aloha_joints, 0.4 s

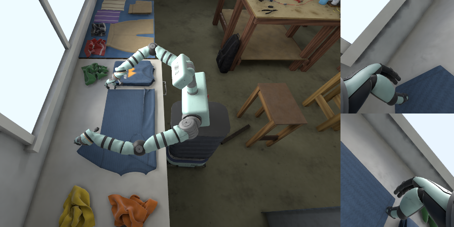R joints 109 58 -98 83 -122 53 -138, 703 -187 851, 3 0 -100, 99 10 3, 34, tips 13 17 104, 18 63 105, 3 64 105. L joints 84 44 -37 45 78 -72 26, 781 294 852, 3 0 -100, -99 11 -3, 34, tips 12 -16 105, 18 -63 105, 4 -63 105. Torso joints 130. Base. Camera 271 700 1932, -3 -53 -85, -100 -3 6
[1.474, 0.767, -0.650, 0.786, 1.364, -1.261, 0.456, 0.42, 0.012, -0.016, 0.105, 0.018, -0.063, 0.105, 0.004, -0.063, 0.105, 1.907, 1.020, -1.708, 1.443, -2.127, 0.931, -2.416, 0.42, 0.013, 0.017, 0.104, 0.018, 0.063, 0.105, 0.003, 0.064, 0.105, 0.130, 0.000, 0.000, 0.000]

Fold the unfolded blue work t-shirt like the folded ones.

[1.440, 0.737, -0.628, 0.702, 1.374, -1.166, 0.293, 0.45, 0.013, -0.016, 0.105, 0.018, -0.063, 0.106, 0.004, -0.063, 0.105, 1.847, 0.973, -1.708, 1.386, -2.154, 0.875, -2.388, 0.44, 0.013, 0.015, 0.104, 0.018, 0.064, 0.105, 0.004, 0.064, 0.105, 0.130, 0.000, 0.000, 0.000]
